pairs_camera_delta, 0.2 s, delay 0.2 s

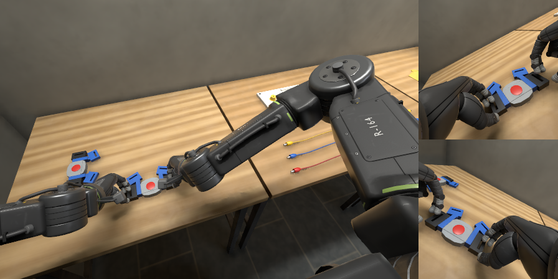R -102 117 585, -27 71 65, -32 -71 63, 20, tips 13 23 105, 20 56 105, 5 56 105, -9 34 55, -18 33 50. L -229 151 554, 26 57 78, 33 71 -63, 20, tips 13 -23 105, 20 -56 106, 5 -55 105, -8 -34 55, -17 -33 50. Base. Camera 1349, 0 -67 -74

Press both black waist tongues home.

R: position x=-13 y=+7 z=+0 rotation rx=-0.4 ry=-1.1 rz=+0.9 grip=+1 thumb thumb_x=+0 thumb_y=+0 thumb_z=+0 index index_x=+0 index_y=+0 index_z=+0 middle middle_x=+0 middle_y=+0 middle_z=+0 ring ring_x=+0 ring_y=+0 ring_z=+1 little little_x=+0 little_y=+0 little_z=+0 | L: position x=+11 y=+0 z=+5 rotation rx=+0.2 ry=+1.1 rz=-0.9 grip=+1 thumb thumb_x=+0 thumb_y=+0 thumb_z=+0 index index_x=+0 index_y=+0 index_z=+0 middle middle_x=+0 middle_y=+0 middle_z=+0 little little_x=+0 little_y=+0 little_z=+0 | base forward=+0 left=+0 turn_left=+0.0
